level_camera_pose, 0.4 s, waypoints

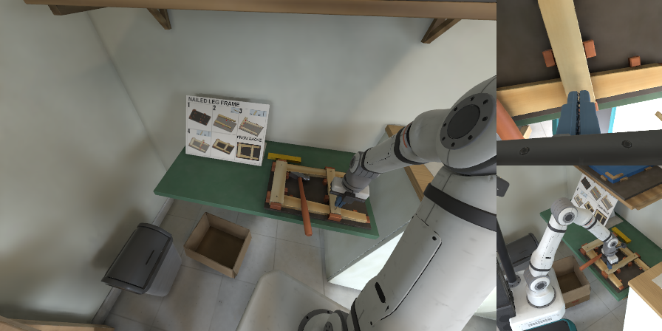R 349 611 370, 2 100 3, 94 0 -35, 2. Base. Head 29 47. Camera 1508, 0 73 68, 100 0 0
R587653342502600503594500465002 B500500500 E500500

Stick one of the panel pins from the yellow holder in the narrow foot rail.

R588654342513599499593488465000 E501500
